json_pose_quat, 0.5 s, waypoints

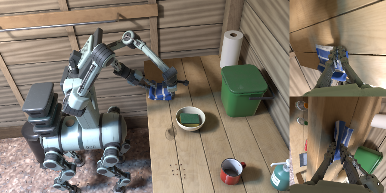R 485 23 872, 74 4 -67, 67 4 74, 14. L 597 -47 879, 12 41 -90, 5 -91 -41, 2. Camera 454 -1218 1935, -1 74 -67, 100 -4 -7
{"right": {"position": [0.485, 0.023, 0.872], "rotation": [0.279, 0.628, 0.664, 0.293], "gripper": 0.014}, "left": {"position": [0.597, -0.047, 0.879], "rotation": [0.210, -0.976, -0.011, -0.062], "gripper": 0.002}}

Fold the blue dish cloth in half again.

{"left": {"position": [0.595, -0.054, 0.880], "rotation": [0.209, -0.976, 0.006, -0.066], "gripper": 0.000}}
